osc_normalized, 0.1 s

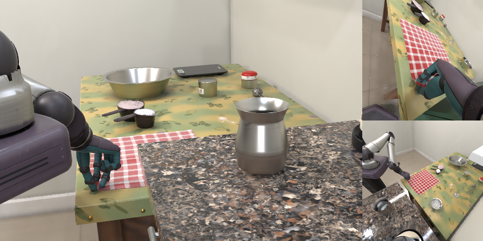R 346 72 15, 2 0 -100, 100 8 2, 5, tips 15 28 124, 24 48 125, 6 49 125, -10 41 66, -21 39 60. Camera -343 -652 483, 77 55 -32, 56 -82 -5

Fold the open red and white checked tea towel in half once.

[0.000, 0.000, 0.000, 0.000, 0.000, 0.000, 1.00, 0.000, 0.032, -0.008, -0.004, -0.016, -0.004, 0.000, -0.017, -0.007, 0.000, 0.000, -0.014, 0.003, 0.000, -0.006]
